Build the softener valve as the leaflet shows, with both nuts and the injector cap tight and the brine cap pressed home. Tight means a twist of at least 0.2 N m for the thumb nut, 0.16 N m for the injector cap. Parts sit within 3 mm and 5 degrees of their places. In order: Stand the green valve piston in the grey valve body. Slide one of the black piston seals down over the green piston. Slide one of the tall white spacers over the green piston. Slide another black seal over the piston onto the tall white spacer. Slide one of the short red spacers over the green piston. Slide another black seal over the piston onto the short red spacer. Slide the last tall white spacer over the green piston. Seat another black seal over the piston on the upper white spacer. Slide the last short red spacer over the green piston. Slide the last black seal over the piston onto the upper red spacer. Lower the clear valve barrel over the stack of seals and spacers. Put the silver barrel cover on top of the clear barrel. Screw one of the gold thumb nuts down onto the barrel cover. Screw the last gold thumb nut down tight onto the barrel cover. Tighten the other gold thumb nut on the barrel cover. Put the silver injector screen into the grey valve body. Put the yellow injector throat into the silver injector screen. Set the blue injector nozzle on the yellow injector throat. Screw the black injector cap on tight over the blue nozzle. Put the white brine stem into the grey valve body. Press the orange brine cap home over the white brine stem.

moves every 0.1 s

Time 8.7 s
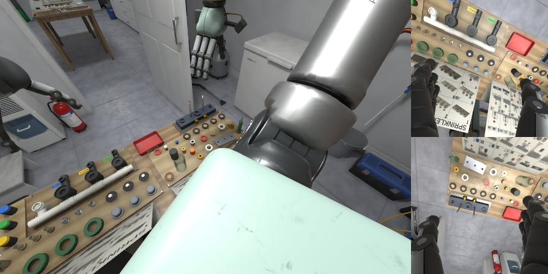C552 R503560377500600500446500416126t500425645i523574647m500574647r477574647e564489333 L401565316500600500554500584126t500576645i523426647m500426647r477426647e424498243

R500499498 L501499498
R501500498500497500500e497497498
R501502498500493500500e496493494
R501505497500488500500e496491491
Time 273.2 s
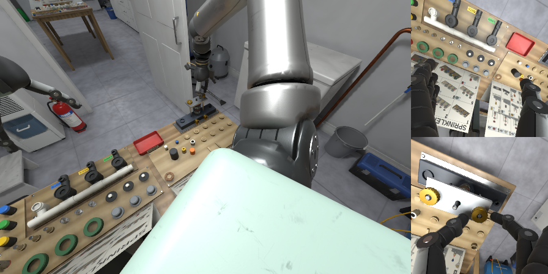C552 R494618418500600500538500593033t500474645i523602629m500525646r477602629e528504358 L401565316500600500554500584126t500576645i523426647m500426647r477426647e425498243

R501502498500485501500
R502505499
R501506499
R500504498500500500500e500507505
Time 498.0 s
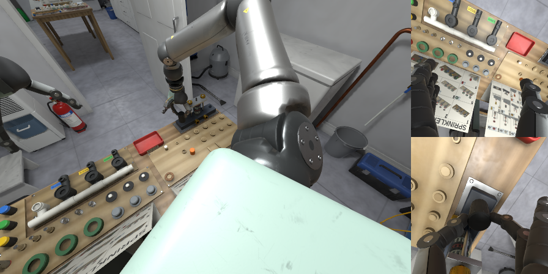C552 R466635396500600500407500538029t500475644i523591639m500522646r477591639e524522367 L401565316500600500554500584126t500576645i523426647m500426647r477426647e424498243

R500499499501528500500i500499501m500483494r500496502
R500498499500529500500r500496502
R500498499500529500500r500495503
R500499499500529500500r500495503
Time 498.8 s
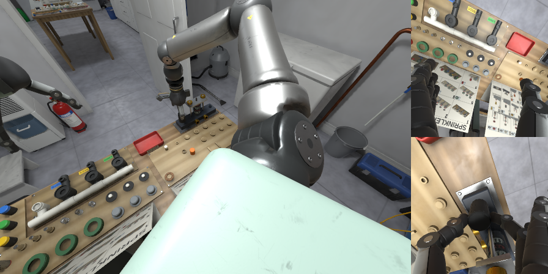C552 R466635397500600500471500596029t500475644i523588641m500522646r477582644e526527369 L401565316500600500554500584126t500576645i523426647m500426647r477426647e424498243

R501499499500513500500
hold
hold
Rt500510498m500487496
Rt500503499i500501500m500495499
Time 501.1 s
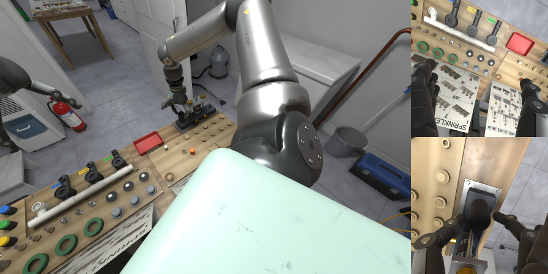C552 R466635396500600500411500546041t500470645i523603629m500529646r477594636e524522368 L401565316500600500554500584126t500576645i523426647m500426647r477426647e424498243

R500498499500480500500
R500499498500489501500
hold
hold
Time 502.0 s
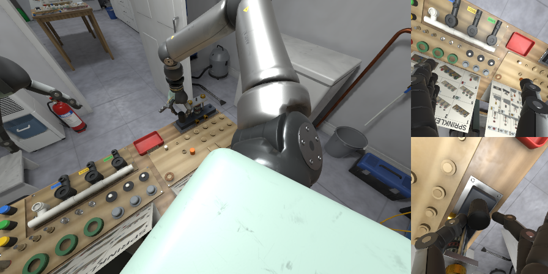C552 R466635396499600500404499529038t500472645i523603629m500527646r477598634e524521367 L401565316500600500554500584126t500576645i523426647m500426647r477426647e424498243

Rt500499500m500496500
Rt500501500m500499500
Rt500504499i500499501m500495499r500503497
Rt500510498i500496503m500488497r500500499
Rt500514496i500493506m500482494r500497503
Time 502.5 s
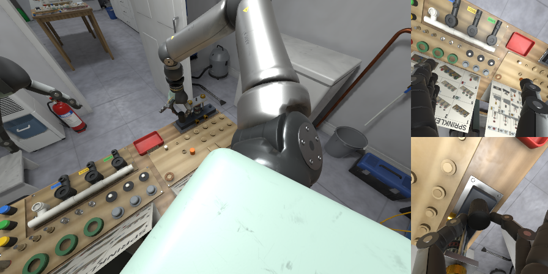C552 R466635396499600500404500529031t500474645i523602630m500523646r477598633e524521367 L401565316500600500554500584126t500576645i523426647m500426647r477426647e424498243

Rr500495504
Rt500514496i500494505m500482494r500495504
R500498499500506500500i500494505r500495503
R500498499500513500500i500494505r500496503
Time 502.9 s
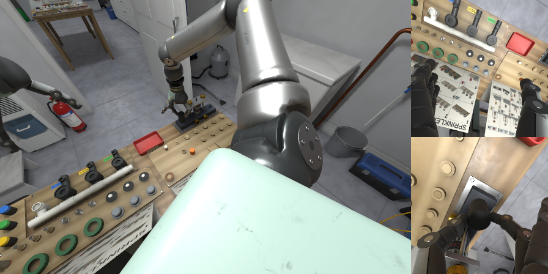C552 R466635396499600500405500532029t500475645i523595636m500522646r477592638e524521367 L401565316500600500554500584126t500576645i523426647m500426647r477426647e424498243

R500498499501520500500i500495504
R500498499501526500500
R500498499500529500500
R501498499500529500500
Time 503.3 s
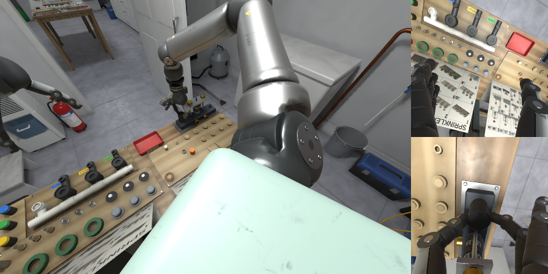C552 R466635397500600500427500568029t500475645i523588641m500522646r477589640e525524368 L401565316500600500554500584126t500576645i523426647m500426647r477426647e424498243

R501498499500529500500
R501498498500528500500
R500498499500528500500
R501498499500528500500t500512496i500501499m500483494r500499500
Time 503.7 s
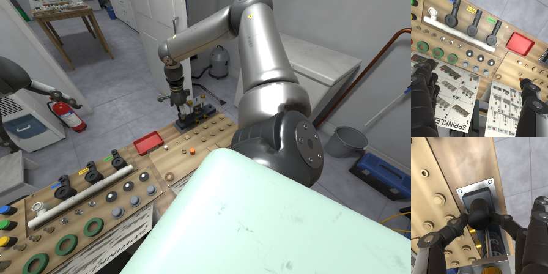C552 R466635397500600500457500590029t500475645i523588641m500522646r477589640e526526369 L401565316500600500554500584126t500576645i523426647m500426647r477426647e424498243

R501498499500523500500
R501498498500516500500m500484495
R500498498500509500500r500496502
Rr500494503
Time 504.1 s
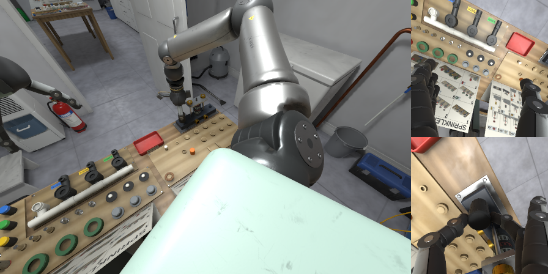C552 R466635396500600500482500598029t500475645i523585643m500522646r477587641e527527369 L401565316500600500554500584126t500576645i523426647m500426647r477426647e424498243

hold
Rr500495503
R501498499t500509498i500503498m500488496r500497501
Rt500503499i500501499m500496499r500501500
Rt500499500i500501500m500501500r500503499
hold
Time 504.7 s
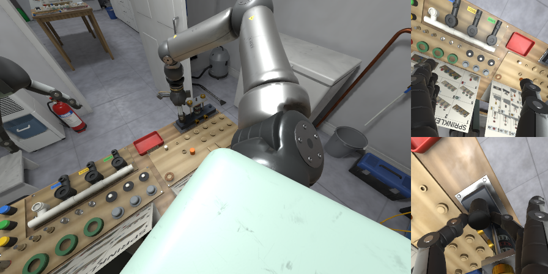C552 R466635397500600500482500598031t500474645i523583644m500523646r477583643e527527369 L401565316500600500554500584126t500576645i523426647m500426647r477426647e424498243

Rt500499500i500502499m500501500r500501499
Rm500501500
Rt500497500i500504498m500503500r500503498
Rt500496500m500504500
hold
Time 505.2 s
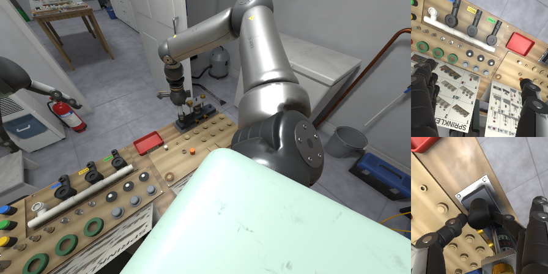C552 R466635397500600500482500598037t500471645i523586642m500526646r477586641e527527369 L401565316500600500554500584126t500576645i523426647m500426647r477426647e424498243

Rt500498500i500507495r500507495
R500499498500499500500i500509494r500511493
R500499498500492500500i500514490m500501500r500512492
R500499499500484500500r500510492
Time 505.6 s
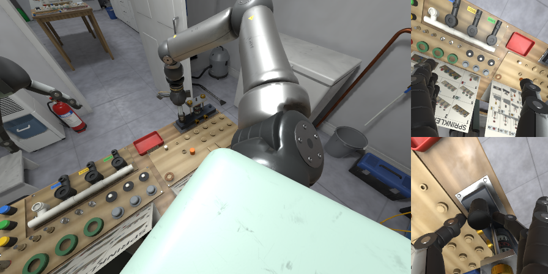C552 R466635397500600500480500598041t500470645i523590639m500528646r477594637e527527369 L401565316500600500554500584126t500576645i523426647m500426647r477426647e424498243

R500498499500475500500i500506495r500506495
R500498498501468500500i500504497r500504496
R500499498501465500500i500504497r500504496
R501499498500464500500r500504496
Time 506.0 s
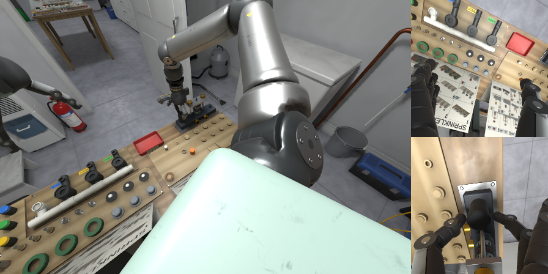C552 R466635397500600500437500578041t500470645i523597634m500529646r477599632e525524368 L401565316500600500554500584126t500576645i523426647m500426647r477426647e424498243

R500499498500464500500r500502498
R500499498500465500500i500503497
R501499498500471500500
R501498499500480500500i500502498
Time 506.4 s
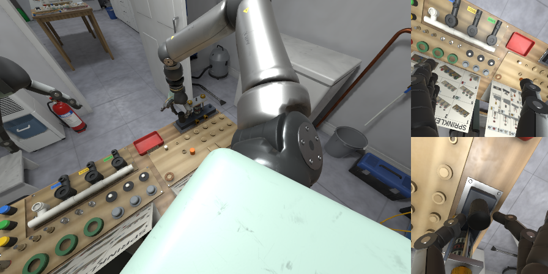C552 R466635396500600500407500538041t500470645i523601630m500529646r477598633e524521367 L401565316500600500554500584126t500576645i523426647m500426647r477426647e424498243

R501498499500490500500r500502498
R500499499500497500500
R500499498
Rr500505495
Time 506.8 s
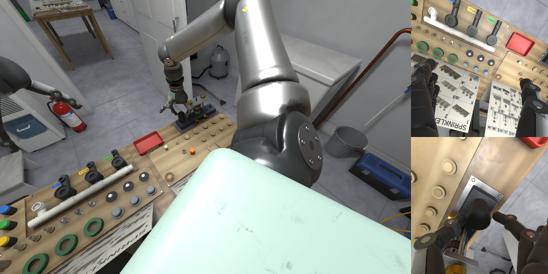C552 R466635396500600500404500529041t500470645i523602629m500529646r477597634e523521367 L401565316500600500554500584126t500576645i523426647m500426647r477426647e424498243

Rt500502500m500498500
Rt500505500m500495500
hold
Rt500505500m500495500
Rt500502500m500498500
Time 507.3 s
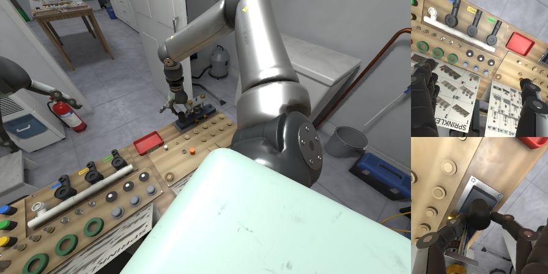C552 R466635396500600500404500529033t500474645i523602629m500524647r477598634e523521367 L401565316500600500554500584126t500576645i523426647m500426647r477426647e424498243

Rt500505498i500498502m500493498r500504497
Rt500510497i500494505m500486495r500501500
Rt500513496m500481494r500497503
Ri500494505m500483494r500493505
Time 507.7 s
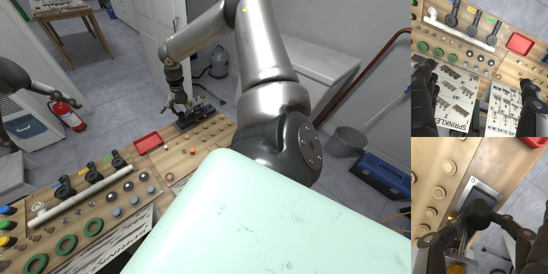C552 R466635396500600500404500529030t500475645i523598633m500522646r477598633e523521367 L401565316500600500554500584126t500576645i523426647m500426647r477426647e424498243

Rt500513496i500494505m500482494r500492506
R501498498501501500500i500493505r500493505
R501498499501506500500r500493504
R501499499500512500500i500495504r500495503
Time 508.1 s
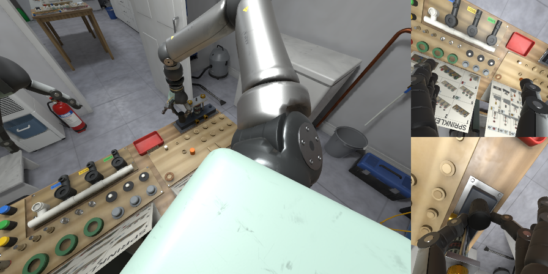C552 R466635396500600500406500535029t500475645i523590639m500522646r477588640e523521367 L401565316500600500554500584126t500576645i523426647m500426647r477426647e424498243

R500499499500520500500i500494504r500496502
R500498499500527500500i500494504r500495503
R500498499500529500500i500497502r500495503
R501498499500529500500
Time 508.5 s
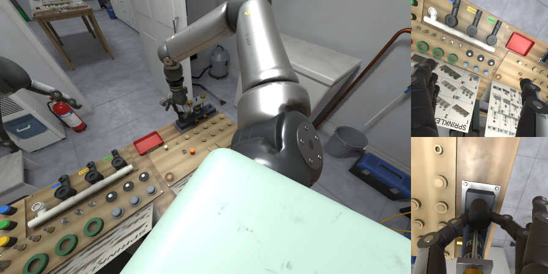C552 R466635396500600500427500568029t500475645i523586642m500522646r477583643e525523368 L401565316500600500554500584126t500576645i523426647m500426647r477426647e424498243

R501498499500529500500
R500498499500529500500
R500498499500528500500
R501498499501527500500
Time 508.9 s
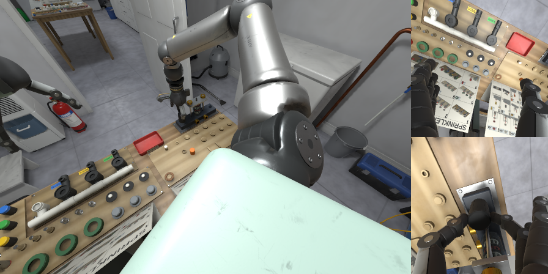C552 R466635397500600500462500593029t500475645i523586642m500522646r477582644e526526369 L401565316500600500554500584126t500576645i523426647m500426647r477426647e424498243

R501498499501523500500
R500498499500517500500
R500498499500509500500
hold
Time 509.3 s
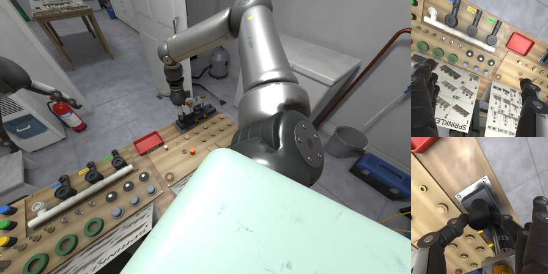C552 R466635397500600500482500598029t500475645i523586642m500522646r477582644e527527369 L401565316500600500554500584126t500576645i523426647m500426647r477426647e424498243

hold
Rt500510497m500487496
Rt500503499m500495499
Rt500499500m500501500
hold
Rt500499500m500501500
Rm500501500
Rt500498500m500503500
Rt500497500
Rt500496500m500503500
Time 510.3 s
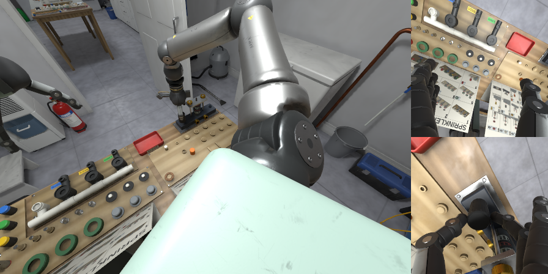C552 R466635397500600500482500598036t500472645i523586642m500526646r477582644e527527369 L401565316500600500554500584126t500576645i523426647m500426647r477426647e424498243

Rt500498500i500503498r500504498
R501499498500499500500i500509494m500502500r500512493
R501499498500492500500i500512491r500515490
R501499498500484500500i500511491r500513491
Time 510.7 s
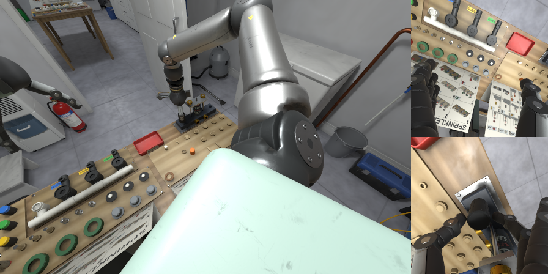C552 R466635397500600500477500597040t500470645i523593637m500528646r477591638e527527369 L401565316500600500554500584126t500576645i523426647m500426647r477426647e424498243

R500499498500475500500i500508493m500501500r500508493
R500499498500468500500r500507494
R500498499500464500500r500507494
R500498499500464500500i500506495r500507493
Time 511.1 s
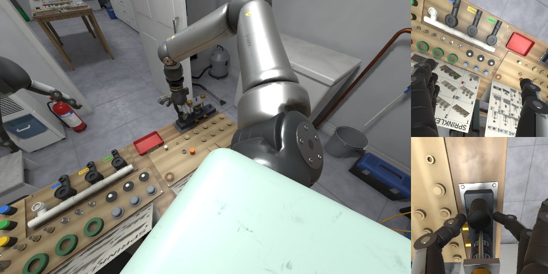C552 R466635397500600500432500573041t500470645i523597634m500529646r477599633e525524368 L401565316500600500554500584126t500576645i523426647m500426647r477426647e424498243

R500498498500464500500i500506495r500504496e495497499
R501499498500465500500r500503497
R501499499500472500500r500504496
R500498499500480500500r500504496
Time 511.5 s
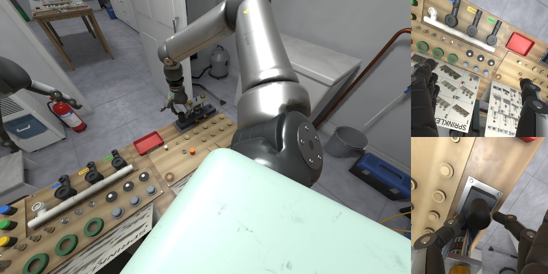C552 R466635396500600500408500538041t500470645i523602630m500529646r477599632e524522368 L401565316500600500554500584126t500576645i523426647m500426647r477426647e424498243

R500498498500489500500
Rr500504496
Rr500504496
Rr500504496
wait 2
Rt500503500m500497500
R501499499t500505500m500495500r500504496
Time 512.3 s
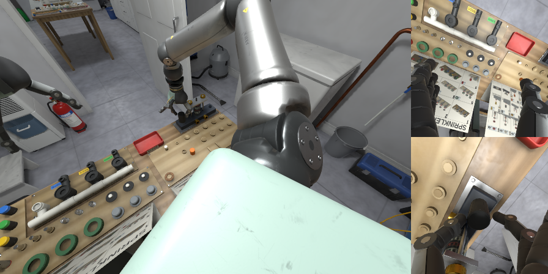C552 R466635396500600500404500529041t500470645i523602629m500529646r477598633e523522367 L401565316500600500554500584126t500576645i523426647m500426647r477426647e424498243

hold
Rt500505500m500496500
Rt500502500
Rt500505499i500498501m500492498r500503498
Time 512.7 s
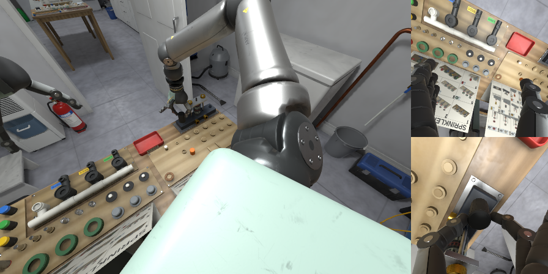C552 R466635396500600500404500529032t500474645i523602629m500524647r477598633e523522367 L401565316500600500554500584126t500576645i523426647m500426647r477426647e424498243

Rt500510497i500495504m500485495r500499500
Rt500512496i500493505m500482494r500496503
Rt500512496i500494505r500494505
Rt500514496i500494505m500482494r500493505
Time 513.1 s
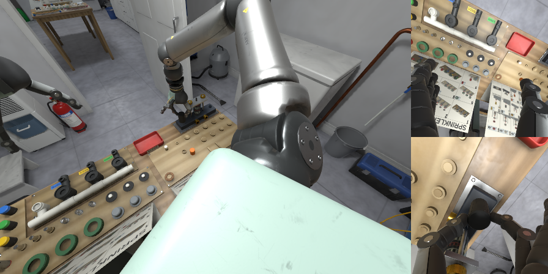C552 R466635396500600500404500529029t500475645i523596634m500522646r477596635e523522367 L401565316500600500554500584126t500576645i523426647m500426647r477426647e424498243

R501498498501503500500i500493505r500493505
R501498499501509500500i500493504r500494504
R500498499500516500500t500513496i500493504r500493504
R500498499500523500500t500512496i500493504
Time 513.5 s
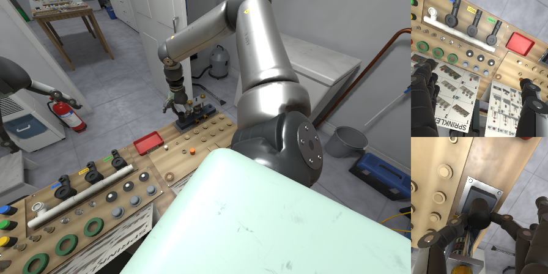C552 R466635396500600500411500546029t500475645i523588640m500522646r477587641e524523368 L401565316500600500554500584126t500576645i523426647m500426647r477426647e424498243

R500498499500527500500i500493504r500495503
R500498499500529500500i500493504m500483494r500495502
R500498499500529500500i500493503r500496502
R500499499501529500500
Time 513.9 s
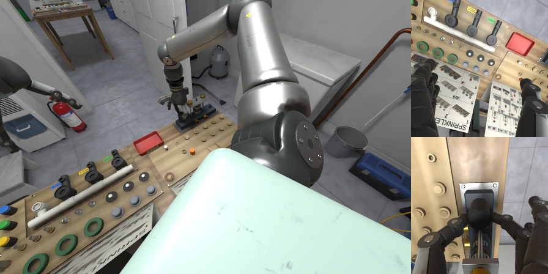C552 R466635396500600500435500576029t500475645i523581644m500522646r477581644e525525368 L401565316500600500554500584126t500576645i523426647m500426647r477426647e424498243

R500498499501528500500r500496502
R500498499500529500500
R500498499500526501500
R500498499500519500500
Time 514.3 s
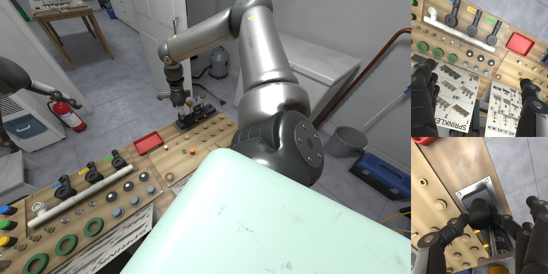C552 R466635397500600500471500596029t500475645i523578645m500522646r477578645e527527369 L401565316500600500554500584126t500576645i523426647m500426647r477426647e424498243

R500498499500512500500
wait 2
Rt500509497m500487496
Rt500503499m500495499
Rt500499500m500501500
hold
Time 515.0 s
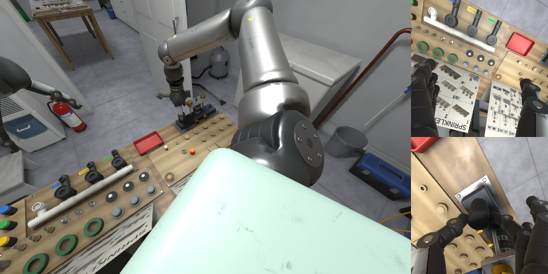C552 R466635397500600500482500598033t500473645i523578645m500524646r477578645e527528369 L401565316500600500554500584126t500576645i523426647m500426647r477426647e424498243

Rm500501500
Rt500499500m500501500
Rt500497500i500502499m500503500r500502499
Rt500496500m500504500
hold
Rt500498500i500509495r500509495
